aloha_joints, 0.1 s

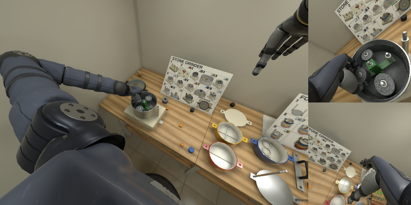R joints 105 15 -72 91 -111 101 -110, 550 3 517, 0 0 -100, 100 0 0, 96, tips 15 -12 123, 21 106 124, 4 106 125, -13 107 122, -28 104 102. L joints 38 91 -77 117 25 -34 74, 411 443 124, 1 2 -100, -99 -14 -1, 25, tips 16 -19 124, 15 -73 125, 6 -45 62, -10 -43 56, -22 -42 51. Torso joints 806. Base. Head 40 52. Camera 108 49 711, 48 40 -78, 64 -77 0
[0.658, 1.596, -1.341, 2.043, 0.430, -0.592, 1.289, 0.26, 0.016, -0.019, 0.124, 0.015, -0.073, 0.125, 0.006, -0.045, 0.062, -0.010, -0.043, 0.056, -0.022, -0.042, 0.051, 1.833, 0.267, -1.259, 1.587, -1.944, 1.769, -1.917, 1.00, 0.015, -0.012, 0.123, 0.021, 0.106, 0.124, 0.004, 0.106, 0.125, -0.013, 0.107, 0.122, -0.028, 0.104, 0.102, 0.806, 0.000, 0.000, 0.000, 0.698, 0.900]

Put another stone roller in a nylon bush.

[0.659, 1.596, -1.341, 2.044, 0.430, -0.593, 1.289, 0.20, 0.016, -0.020, 0.124, 0.015, -0.071, 0.125, 0.006, -0.044, 0.063, -0.010, -0.043, 0.056, -0.022, -0.042, 0.051, 1.833, 0.267, -1.259, 1.587, -1.944, 1.769, -1.917, 1.00, 0.015, -0.012, 0.123, 0.021, 0.106, 0.124, 0.004, 0.106, 0.125, -0.013, 0.107, 0.122, -0.028, 0.104, 0.102, 0.806, 0.000, 0.000, 0.000, 0.697, 0.900]
